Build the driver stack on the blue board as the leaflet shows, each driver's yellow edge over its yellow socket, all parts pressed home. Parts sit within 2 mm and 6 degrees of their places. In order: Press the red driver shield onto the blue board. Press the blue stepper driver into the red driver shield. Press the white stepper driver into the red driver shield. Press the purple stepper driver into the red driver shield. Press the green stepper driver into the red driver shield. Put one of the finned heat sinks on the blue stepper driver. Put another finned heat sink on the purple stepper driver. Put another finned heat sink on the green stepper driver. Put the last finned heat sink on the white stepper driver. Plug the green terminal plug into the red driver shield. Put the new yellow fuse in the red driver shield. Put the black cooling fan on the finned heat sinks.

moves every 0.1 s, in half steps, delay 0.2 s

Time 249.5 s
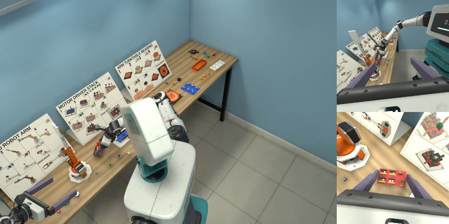C547 R373847504444583504509501600101e478760516 L375763394545541579588495452128e394771297

R500470498
R500478500
R500488502
hold
hold
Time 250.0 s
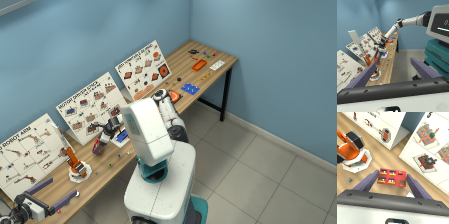C547 R373840504444583504509501600101e479757517 L375763394545541579588495452128e394771297

R500484498
R502464500
R511444508500504500500
R526436516500512500500
R556448540500528500500
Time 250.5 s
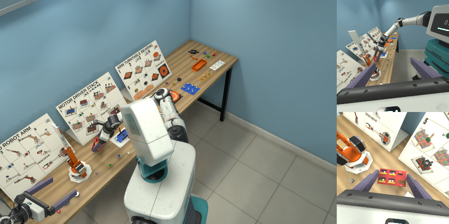C547 R374833505444582505510501600101e482755517 L375763394546541579588495452128e394771297

R583466560500542500500
R598482573500548500500
R599492575500550500500
R588500567500544498500
R571506552500536498500
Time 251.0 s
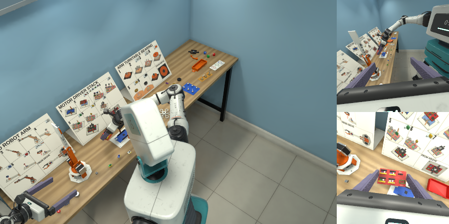C547 R396824521449582525545501589101e501751519 L375763394546541579588495452128e394771297

R549516532500524498500
R529524519500514500500
R515526510500508500500
R505522505
R500516500
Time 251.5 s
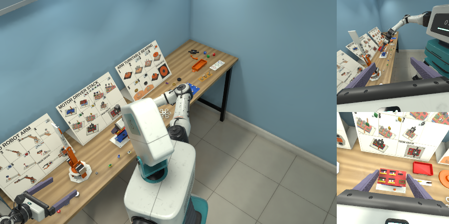C547 R408828529456582535563501578101e508751519 L375763394545541579588495452128e394771297

R500510498
R500506498
R500504500
hold
hold
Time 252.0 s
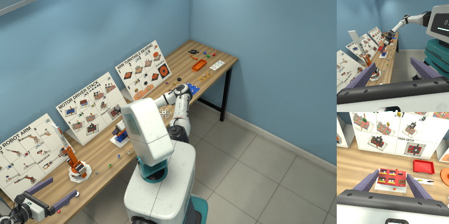C547 R408831529456582535563501577101e507751519 L375763394545541579588495452128e394771297

R500500500
hold
R500502500
R500506500
R500514500
R500520502
R500522500
R500524500e489496502
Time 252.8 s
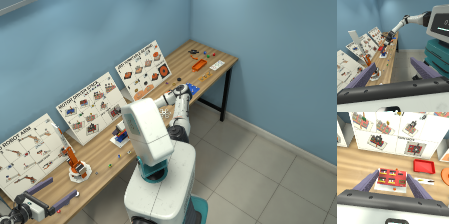C547 R408833529456582535563501577101e506752519 L375763394545541579588495452128e394771297

R502524500e490498500
R500520500
R502518500
R500512500
R500508500
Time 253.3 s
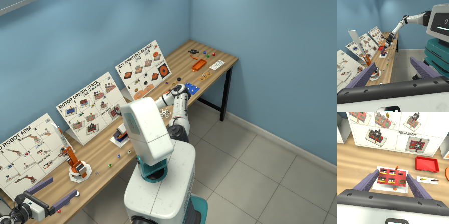C547 R408839529456582535563501578101e504752519 L375763394545541579588495452128e394771297

hold
hold
hold
R500504500
R500508500
R500510500
